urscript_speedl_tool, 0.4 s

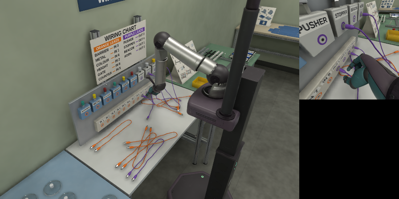R -17 939 1400, -58 80 17, 42 12 90, 8, tips 17 30 124, 16 63 125, 6 44 65, -10 42 58, -22 41 53. Base. Camera 1055, 0 58 82, 100 0 0

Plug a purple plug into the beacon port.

speedl(in_tool([-0.040, -0.093, -0.018, 0.63, -0.13, -1.02]), a=5)
rq_move(228)
set_thumb([0.000, 0.000, 0.000])
set_index([0.000, 0.000, 0.000])
set_middle([0.000, 0.000, 0.007])
set_ring([0.000, -0.002, 0.008])
set_little([0.001, 0.001, 0.007])
set_base([0.000, 0.000, 0.000])
